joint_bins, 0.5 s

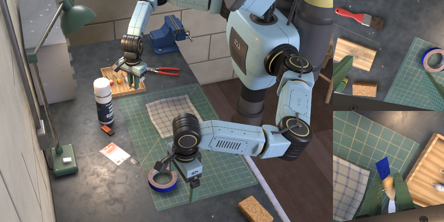R joints 95 40 -110 98 -88 73 20, 462 -198 101, 0 1 -100, 61 -79 -1, 19. L joints 96 61 -82 76 -91 104 -157, 487 462 269, 0 1 -100, 14 -99 0, 110. Torso joints 284. Camera 769 1125 1223, -24 -69 -69, -95 31 1

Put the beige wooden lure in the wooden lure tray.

127 148 131 99 135 132 146 40 128 128 128 128 128 128 128 255 128
